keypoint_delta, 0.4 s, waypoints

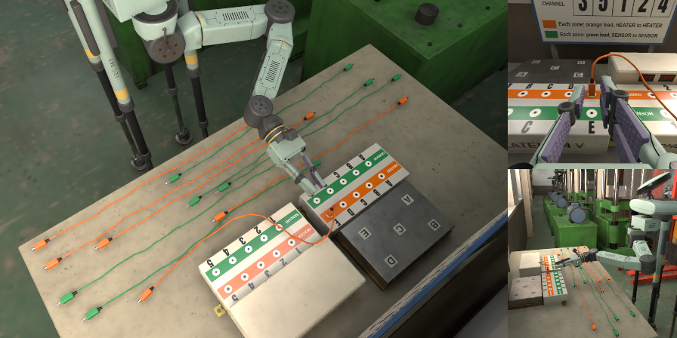R 163 894 493, 58 21 -78, -80 -1 -60, 21. Base. Camera 1009, 1 86 52, 100 -1 0

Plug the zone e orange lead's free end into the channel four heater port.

R471462503498520507501515504
